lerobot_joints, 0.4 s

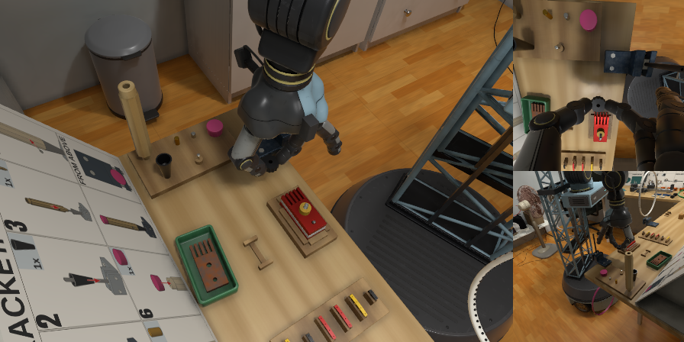R joints 90 43 54 126 -58 41 -153, 418 -371 77, 0 -1 -100, -93 37 0, 20, tips 0 -23 175, 30 104 172, 0 20 177, -30 104 172. Torso joints 480. Camera 744 -207 578, -49 -28 -83, -58 81 7
{"j1.pos": 89.6, "j2.pos": 43.0, "j3.pos": 53.6, "j4.pos": 126.0, "j5.pos": -57.9, "j6.pos": 40.7, "j7.pos": -152.8, "grip.pos": 13, "thumb_x.pos": 0.0, "thumb_y.pos": -23.1, "thumb_z.pos": 174.9, "index_x.pos": 30.3, "index_y.pos": 104.3, "index_z.pos": 172.5, "middle_x.pos": 0.0, "middle_y.pos": 20.0, "middle_z.pos": 177.0, "ring_x.pos": -30.3, "ring_y.pos": 103.9, "ring_z.pos": 171.9, "t1.pos": 480.4}

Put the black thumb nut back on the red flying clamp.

{"j1.pos": 90.3, "j2.pos": 42.4, "j3.pos": 54.5, "j4.pos": 125.9, "j5.pos": -56.6, "j6.pos": 41.4, "j7.pos": -153.9, "grip.pos": 3, "thumb_x.pos": 0.0, "thumb_y.pos": -16.1, "thumb_z.pos": 172.8, "index_x.pos": 30.3, "index_y.pos": 96.6, "index_z.pos": 175.9, "middle_x.pos": 0.0, "middle_y.pos": 8.3, "middle_z.pos": 173.0, "ring_x.pos": -30.3, "ring_y.pos": 96.9, "ring_z.pos": 175.9, "t1.pos": 480.3}
